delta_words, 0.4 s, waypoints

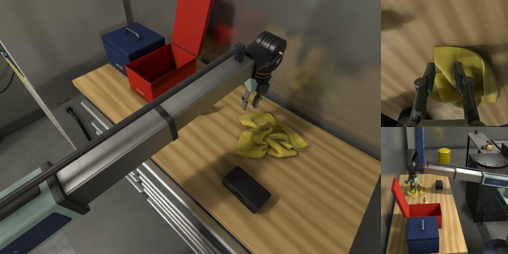R 234 544 557, 0 100 0, 97 0 24, 32. Base. Camera 624, 2 77 63, 100 -3 0

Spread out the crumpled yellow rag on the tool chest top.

R left 3 down 55 away 1 tipaway 0
